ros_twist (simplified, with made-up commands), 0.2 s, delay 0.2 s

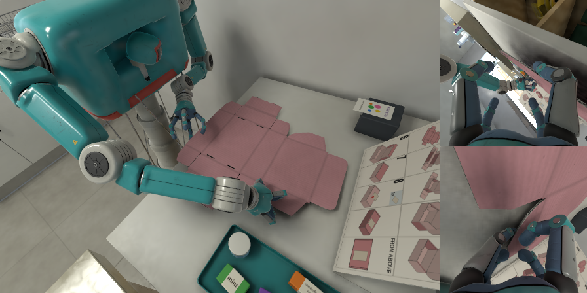R 630 -77 14, 28 53 -80, 63 52 57, 6, tips 0 0 123, 19 0 91, 0 19 91, -19 0 91. L 281 -38 84, 67 -67 -31, -23 22 -95, 85, tips 0 49 123, 49 0 123, 0 -49 123, -49 0 123. Base. Camera 720 -349 605, -45 47 -76, 80 59 -11

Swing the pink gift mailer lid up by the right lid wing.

right_twist: {linear: {x: 0.000, y: 0.000, z: 0.000}, angular: {x: 0.00, y: 0.00, z: 0.00}}
right_gripper: {position: 0.006}
right_thumb: {thumb_x: 0.000, thumb_y: 0.000, thumb_z: 0.000}
right_index: {index_x: 0.000, index_y: 0.000, index_z: 0.000}
right_middle: {middle_x: 0.000, middle_y: 0.000, middle_z: 0.000}
right_ring: {ring_x: 0.000, ring_y: 0.000, ring_z: 0.000}
left_twist: {linear: {x: -0.006, y: -0.002, z: -0.042}, angular: {x: 0.00, y: 0.00, z: 0.00}}
left_gripper: {position: 0.085}
left_thumb: {thumb_x: 0.000, thumb_y: 0.000, thumb_z: 0.000}
left_index: {index_x: 0.000, index_y: 0.000, index_z: 0.000}
left_middle: {middle_x: 0.000, middle_y: 0.000, middle_z: 0.000}
left_ring: {ring_x: 0.000, ring_y: 0.000, ring_z: 0.000}
cmd_vel: {linear: {x: 0.000, y: 0.000}, angular: {z: 0.00}}
